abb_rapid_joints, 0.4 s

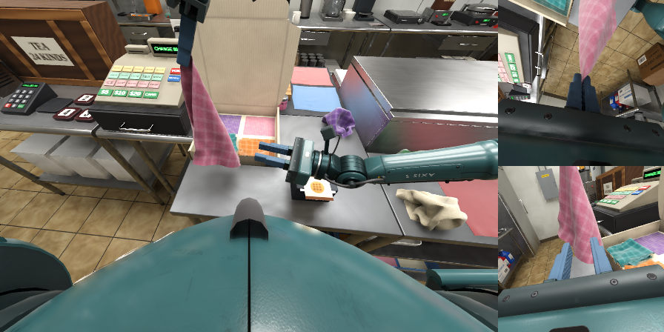R joints 91 55 -126 124 -107 -29 -4, 391 -32 186, 30 95 0, 95 -30 0, 30. L joints 139 9 -122 78 -52 106 -35, 446 118 378, -3 42 -91, -100 -8 -1, 2. Torso joints 433. Base. Head 0 52. Camera 104 0 494, 62 0 -79, 0 -100 0
T_ROB_R: MoveAbsJ [90.8,55.1,-126.3,124.2,-106.7,-29.0,-4.2], vmax, fine, tool0;
T_ROB_R: g_MoveTo 29.8;
T_ROB_L: MoveAbsJ [139.4,9.1,-121.6,78.1,-52.4,105.9,-34.5], vmax, fine, tool0;
T_ROB_L: g_MoveTo 1.8;
Set_torso [432.8];
Set_base [0.0,0.0,0.0];
Set_head [0.0,52.0];

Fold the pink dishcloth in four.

T_ROB_L: MoveAbsJ [139.1,9.0,-121.6,77.7,-52.2,106.3,-34.8], vmax, fine, tool0;
T_ROB_L: g_MoveTo 0.0;
Set_base [-0.2,0.0,0.0];
Set_head [-0.1,51.9];
